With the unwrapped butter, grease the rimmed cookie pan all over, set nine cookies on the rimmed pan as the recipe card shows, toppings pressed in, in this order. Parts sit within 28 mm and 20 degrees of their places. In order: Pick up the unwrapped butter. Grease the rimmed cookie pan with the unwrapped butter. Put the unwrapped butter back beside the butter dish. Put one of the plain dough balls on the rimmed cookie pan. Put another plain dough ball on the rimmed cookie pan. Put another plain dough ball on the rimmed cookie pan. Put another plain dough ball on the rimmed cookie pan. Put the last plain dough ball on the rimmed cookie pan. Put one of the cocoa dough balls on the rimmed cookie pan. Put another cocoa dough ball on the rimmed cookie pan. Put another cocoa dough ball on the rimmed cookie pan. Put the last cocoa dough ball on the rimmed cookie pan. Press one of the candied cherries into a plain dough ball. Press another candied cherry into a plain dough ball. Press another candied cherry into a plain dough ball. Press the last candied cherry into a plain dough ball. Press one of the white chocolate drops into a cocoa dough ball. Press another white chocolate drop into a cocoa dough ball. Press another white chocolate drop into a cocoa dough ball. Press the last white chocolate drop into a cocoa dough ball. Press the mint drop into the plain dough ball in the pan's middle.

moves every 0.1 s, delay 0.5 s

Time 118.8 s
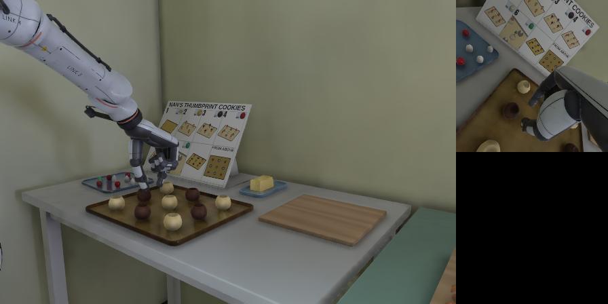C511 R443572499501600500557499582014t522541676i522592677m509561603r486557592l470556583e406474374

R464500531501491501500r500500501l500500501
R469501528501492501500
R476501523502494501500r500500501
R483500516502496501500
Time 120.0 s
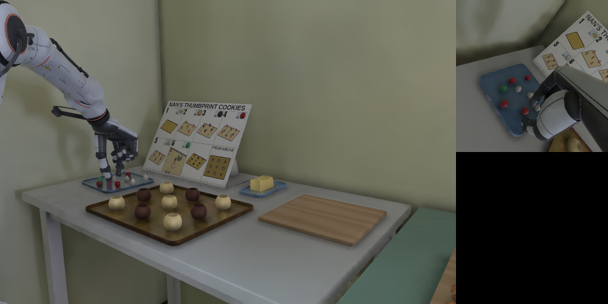C511 R406574534501600500530500595016t521540676i521592678m509562605r486557594l470555585e402483400

hold
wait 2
R502505504
R504512508
R504515507
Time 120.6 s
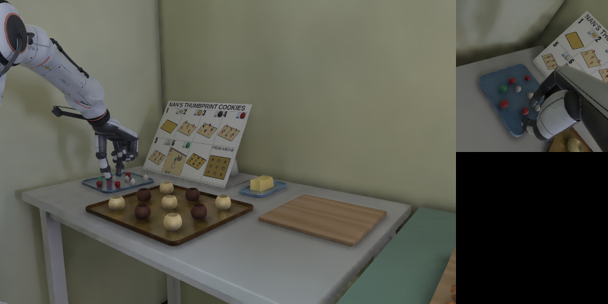C511 R406574534500600500530500595016t521540676i521592678m509562605r486557594l470555585e402483400

R503513504t500502500i500498500
R502508501t500504500i500495500
R501504499t500504500
Rt500504500i501495500
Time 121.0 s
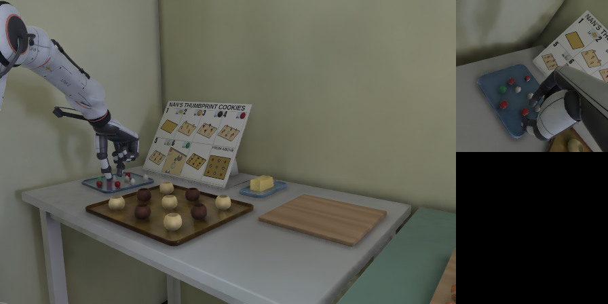C511 R406576535500600500530499595016t521540676i521592678m509562605r486557594l470555585e402484401

R500499499t500503500i501495500
Rt500503500i501495500
Rt500503500i500495500
Rt500503500i500495500
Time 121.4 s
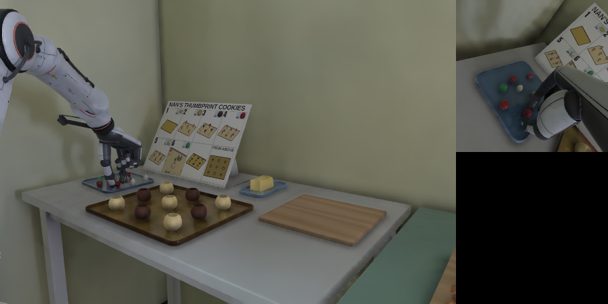C511 R407581537500600500530500595012t521543676i522590678m509562605r486557594l470555585e402486404

Rt500499500i500499500
R501497498t500504499i501496498m500499499r500500499l500500499
R501487497t500508498i501492497m500499495r500500496l501500496
R503475495t501511497i502490497l501501496
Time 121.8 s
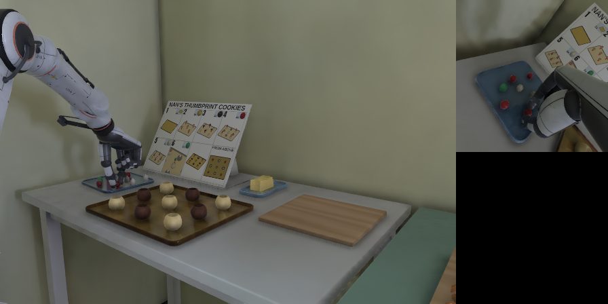C511 R407581537500600500530500595005t522547676i523584678m509562606r486557594l470555585e402486405

R509466486m500500495r500500496l501501496
R516466476t501511497i501490497m500500495r500500496l501501496
R522475465i501490497r500500496
R527487456m500500496r500501496l501501497
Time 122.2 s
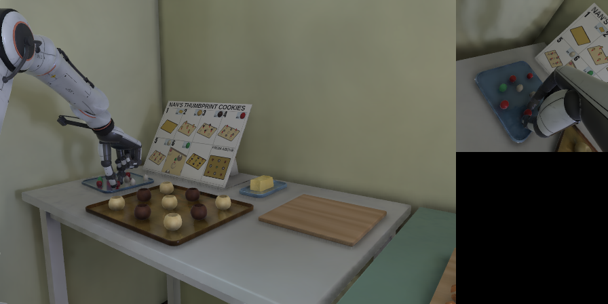C511 R408581537500600500530500595004t521547676i523582678m509562605r486557593l470555584e402486404

R530495452m500500496r500501496l500501497
R532497452499501500500
R533500452t502511497m500500496r499501496l500501497
R533501453m500500496l500501497
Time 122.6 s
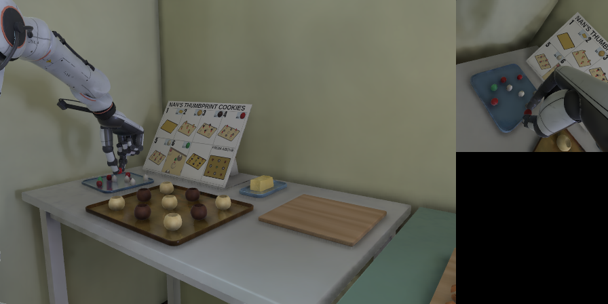C511 R412567530500600501530499595002t521548676i523581678m509562598r486557588l470556579e403481396

R533501453
R532500454m500501497r500502498l500501498
R532500453
R531500453499501500500
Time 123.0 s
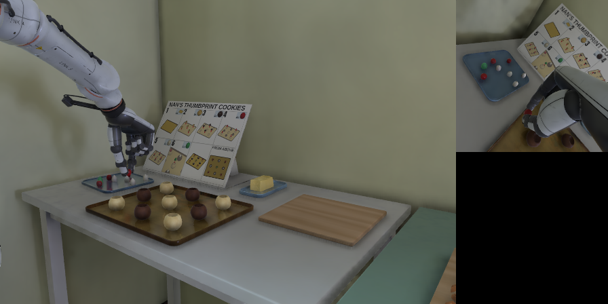C511 R426565510500600502531498595002t521548676i523581678m509562594r486558583l470558575e405475378

R531500453m500501499r499502499
R530500454
R531501453
R532502453
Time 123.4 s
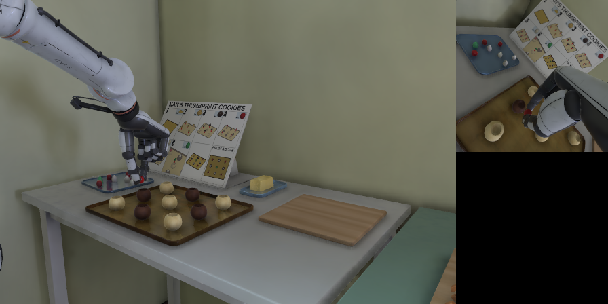C511 R440565490500600502531498595003t521548676i523581678m510563590r486559580l469559572e404473363

R531504456
R527506461498501500500
R518510473
R510513485
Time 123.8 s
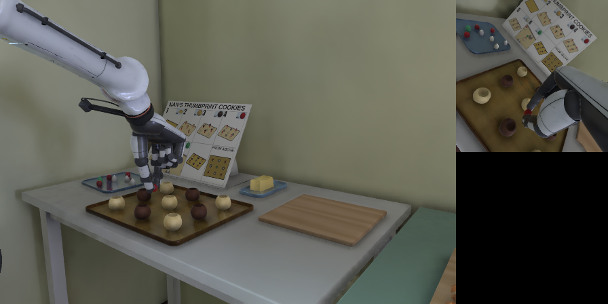C511 R453566470500600502532498595003t521548676i523581678m510564589r485561579l469559572e398473350

R505510494
hold
hold
hold
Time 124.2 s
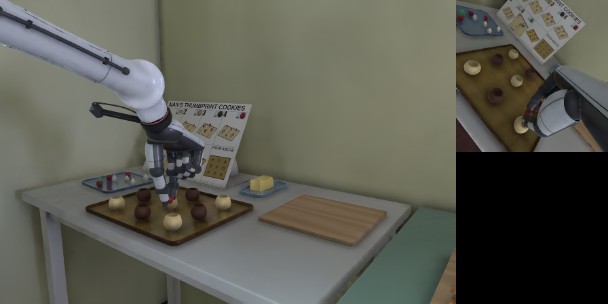C511 R465567452500600502533498594003t521548676i523581678m510564589r485561579l469559572e391474346

hold
hold
hold
R500500500
